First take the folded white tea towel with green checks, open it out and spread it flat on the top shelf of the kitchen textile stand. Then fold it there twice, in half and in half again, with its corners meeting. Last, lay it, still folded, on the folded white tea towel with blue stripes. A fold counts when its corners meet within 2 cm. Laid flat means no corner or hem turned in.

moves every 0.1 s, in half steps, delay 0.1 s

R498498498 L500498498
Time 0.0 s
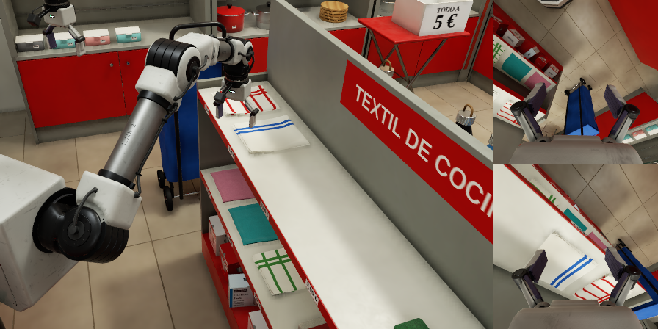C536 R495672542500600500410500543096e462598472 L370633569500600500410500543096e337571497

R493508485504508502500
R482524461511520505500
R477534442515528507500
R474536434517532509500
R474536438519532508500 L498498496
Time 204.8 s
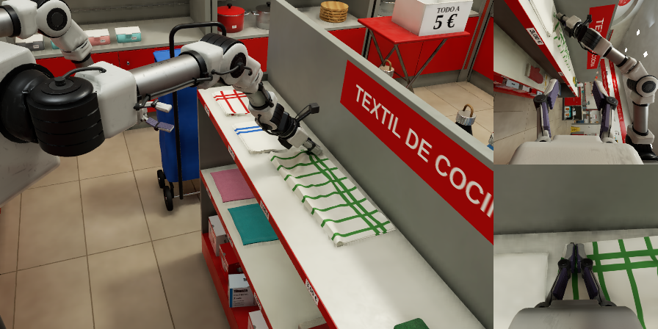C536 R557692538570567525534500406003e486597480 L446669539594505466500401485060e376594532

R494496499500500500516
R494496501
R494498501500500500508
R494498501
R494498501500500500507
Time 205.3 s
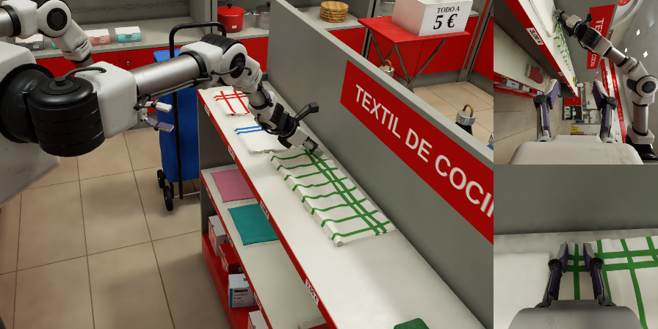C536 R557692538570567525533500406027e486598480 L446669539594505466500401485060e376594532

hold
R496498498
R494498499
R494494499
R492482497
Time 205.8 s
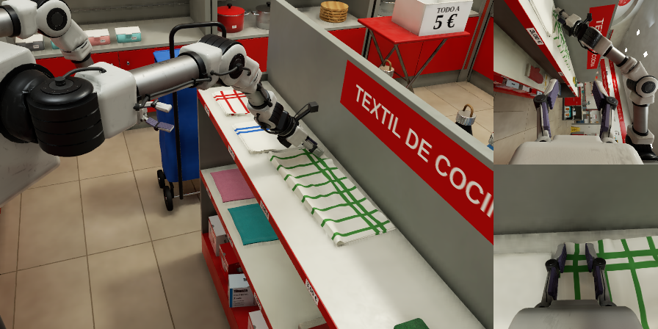C536 R556692539570567525533500406034e485598480 L446669539594505466500401485060e376594532

R491464491
R484438473
R480426458
R483442465
R492474481
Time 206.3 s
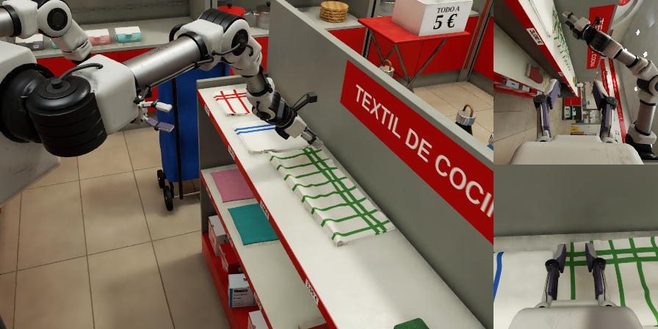C536 R554681535570567526534501406034e487584480 L446669539594505466500401485060e376594532

hold
R498500498
hold
hold
R496492482486476499504
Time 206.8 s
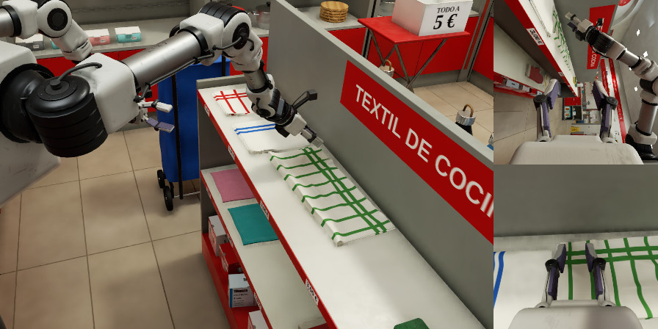C536 R553680534570567525533500406034e487581479 L446669539594505466500401485060e376594532

R499490470470452499508
R501488462462438499500
R500490460462436501503
R500492460464436501500
R500494460466436499504
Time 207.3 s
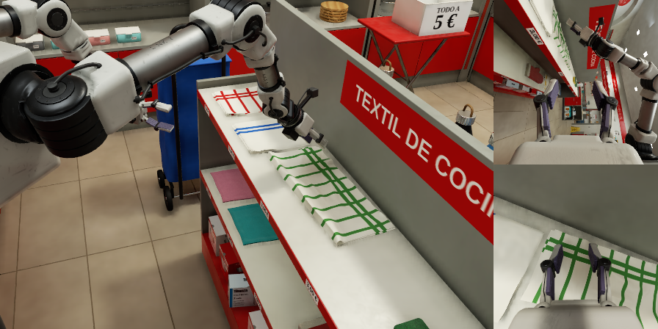C536 R554678527558574534568479430045e494574472 L446669539594505466500401485060e376594532

R500496456468434497500
R500498454472432497503
R500498452473432494500
R500502452475434494504
R498502460482446496500
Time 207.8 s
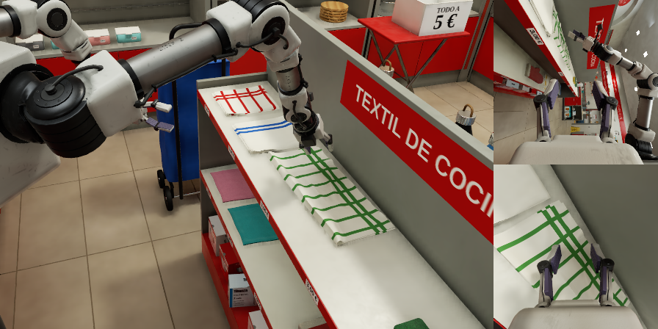C536 R555677516537583542593464491057e505568456 L446669539594505466500401485060e376594532

R497502470486460497500
R498502478490468497500
R498502480492470497500
R500502474489462495504
R501504466487446493500
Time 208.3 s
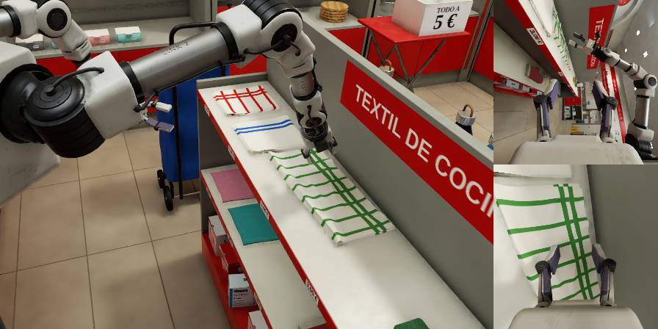C536 R555678511527586542590462520059e509568451 L446669539594505466500401485060e376594532

R502510458483434491504
R504514455481430492500
R504516459479430492504
R503518466477430492500
R501520472473432492503
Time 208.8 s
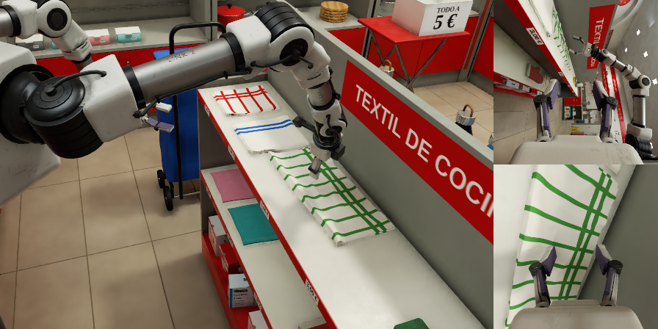C536 R557682501508592538557464574069e514572444 L446669539594505466500401485060e375594532

R502522476471434493500
R502524482469434493504
R501528484467436493500
R499530488465436491504
R499528492463438491500
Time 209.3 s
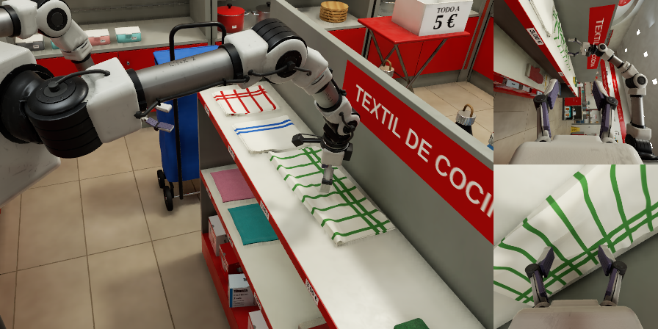C536 R558688496498598517511483598079e512580450 L446669539594505466500401485060e375594532

R498522496469452493500
R496516496482474496500
R496508496
hold
R498498498
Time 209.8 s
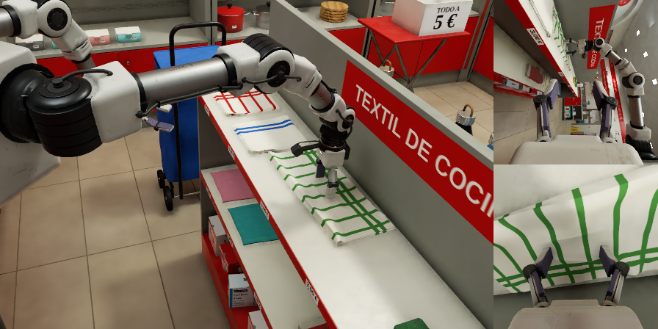C536 R558693495499600499482500598080e508589458 L446669539594505466500401485060e376594532

hold
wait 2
R496496498
R496496498
R496496500
hold
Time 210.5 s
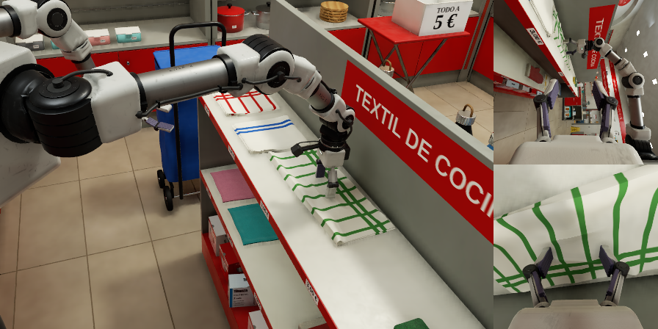C536 R558693496499600500483500599080e508590458 L446669539594505466500401485060e376594532

hold
hold
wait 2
R498498498
R496500498
R496502498
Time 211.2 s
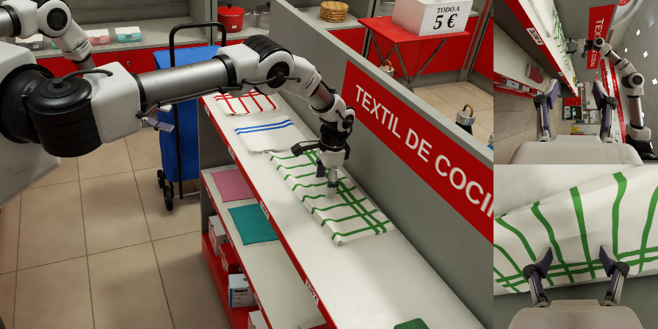C536 R558693496499600500483500599080e508590458 L446669539594505466500401485060e376594532

R496502496
hold
R496500496
R496500498
R496500498
